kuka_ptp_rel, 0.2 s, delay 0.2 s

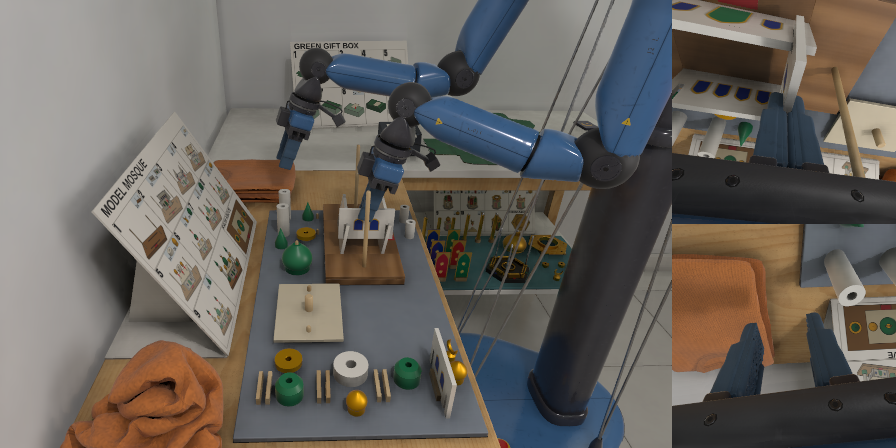R joints -6 19 81 2 -80 -4, 624 -155 128, 33 6 -94, -17 98 0, 40. L joints -23 -3 107 -7 -89 23, 455 82 116, 29 0 -96, 0 100 0, 5. Torso joints 785. Base. Camera 556 904 574, -4 -86 -51, -100 4 2

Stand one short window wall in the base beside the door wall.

R: PTP_REL {A1 0.01, A2 -0.09, A3 0.18, A4 0.01, A5 -0.06, A6 -0.01}
L: PTP_REL {A1 -0.06, A2 -0.05, A3 0.04, A4 -0.03, A5 0.03, A6 0.05}
L: GRIP(0.0)
